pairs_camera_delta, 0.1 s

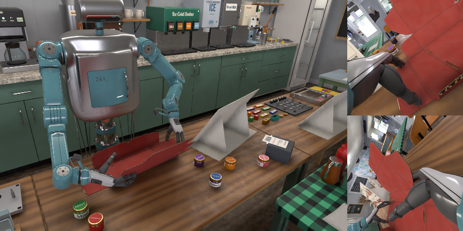R -199 199 956, 61 -41 68, 71 66 -24, 96, tips 15 -12 123, 22 106 124, 4 107 125. L -2 150 1267, -18 94 28, -58 -33 74, 96, tips 15 12 122, 22 -106 124, 4 -106 125. Base. Camera 706, 4 -90 -44

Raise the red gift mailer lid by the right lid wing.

R: position x=+0 y=+1 z=+0 thumb thumb_x=+0 thumb_y=+0 thumb_z=+0 index index_x=+0 index_y=+0 index_z=+0 middle middle_x=+0 middle_y=+0 middle_z=+0 | L: position x=-1 y=+6 z=+4 rotation rx=+0.9 ry=-0.2 rz=+0.8 thumb thumb_x=+0 thumb_y=-6 thumb_z=+1 index index_x=+0 index_y=+0 index_z=+0 middle middle_x=+0 middle_y=-3 middle_z=+0 | base forward=+0 left=+0 turn_left=+0.0
